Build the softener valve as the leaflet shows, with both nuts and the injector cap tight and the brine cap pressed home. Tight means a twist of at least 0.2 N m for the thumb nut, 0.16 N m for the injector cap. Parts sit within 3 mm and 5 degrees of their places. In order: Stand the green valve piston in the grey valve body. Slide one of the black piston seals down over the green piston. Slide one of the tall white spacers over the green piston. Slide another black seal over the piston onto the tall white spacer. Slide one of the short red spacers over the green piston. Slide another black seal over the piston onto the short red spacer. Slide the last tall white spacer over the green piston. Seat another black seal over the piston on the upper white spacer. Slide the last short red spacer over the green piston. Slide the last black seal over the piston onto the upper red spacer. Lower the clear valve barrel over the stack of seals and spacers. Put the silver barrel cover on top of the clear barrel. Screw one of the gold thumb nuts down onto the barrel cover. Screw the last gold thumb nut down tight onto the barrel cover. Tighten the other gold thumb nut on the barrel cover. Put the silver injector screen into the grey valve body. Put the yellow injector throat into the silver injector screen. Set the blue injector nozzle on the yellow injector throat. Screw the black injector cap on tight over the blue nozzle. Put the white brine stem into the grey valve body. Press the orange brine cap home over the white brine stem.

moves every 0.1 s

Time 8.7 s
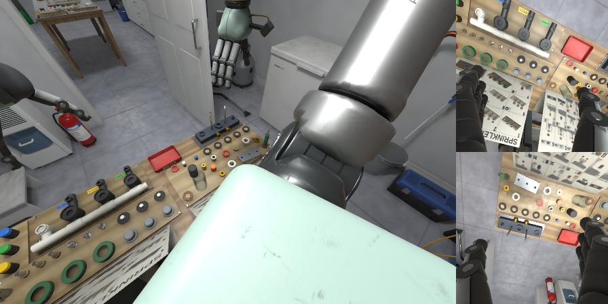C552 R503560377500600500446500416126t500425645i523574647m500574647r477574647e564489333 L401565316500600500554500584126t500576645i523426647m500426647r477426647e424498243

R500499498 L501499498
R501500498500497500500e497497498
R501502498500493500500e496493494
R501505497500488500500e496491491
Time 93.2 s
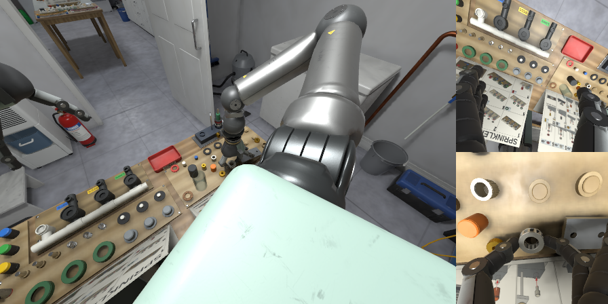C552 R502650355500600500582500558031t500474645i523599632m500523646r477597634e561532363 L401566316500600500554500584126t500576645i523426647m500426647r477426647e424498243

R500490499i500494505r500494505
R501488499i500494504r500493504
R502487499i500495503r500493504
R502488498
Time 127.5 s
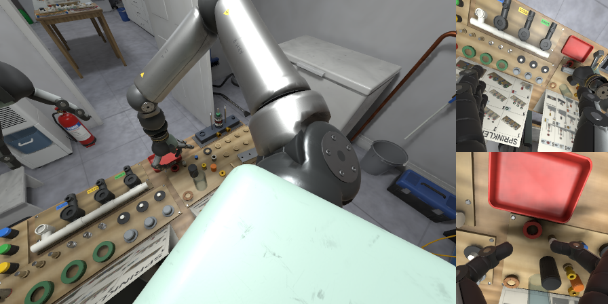C552 R440642351500600500557500582048t500465631i523602629m500531631r477602629e496520361 L401565316500600500554500584126t500576645i523426647m500426647r477426647e425498243

Rt500501497
Rt500501501m500498500
Rt500501503i500497503m500495499r500497503
R500500499t500501500i500501500m500499500r500501500
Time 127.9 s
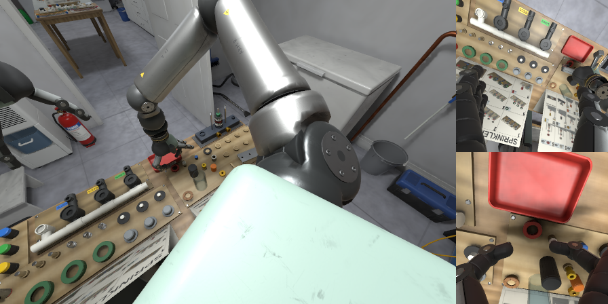C552 R440642351500600500557500582046t500466631i523602629m500530630r477602630e496520361 L401565316500600500554500584126t500576645i523426647m500426647r477426647e425498243

R500502499m500501500
R501504499i500501499
R501506499
R501507498
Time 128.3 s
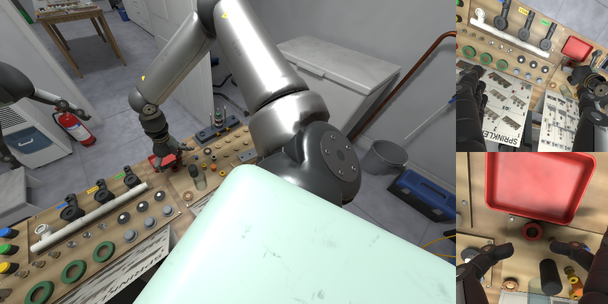C552 R440645351500600500557500582045t500467629i523601631m500530630r477601630e496521361 L401565316500600500554500584126t500576645i523426647m500426647r477426647e425498243

R501507498i500502498
R501507499
R500506499
R500504499
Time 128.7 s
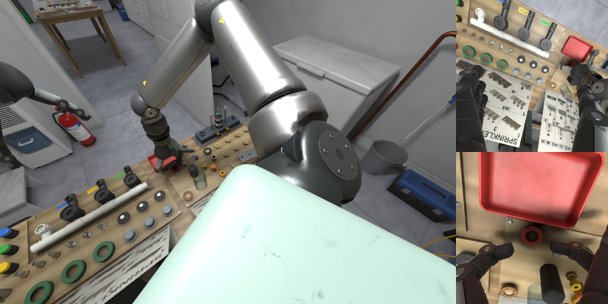C552 R440648351500600500557500582045t500467629i523601631m500530630r477601630e494523361 L401565316500600500554500584126t500576645i523426647m500426647r477426647e425498243

hold
hold
hold
R500501498
R500503499
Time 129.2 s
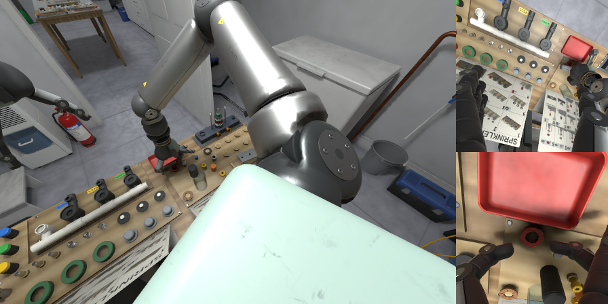C552 R440649351500600500557500582045t500467629i523601631m500530630r477601630e494524362 L401565316500600500554500584126t500576645i523426647m500426647r477426647e425498243

R500505499500501500500
R500507499
R500508498501502500500
R501508498
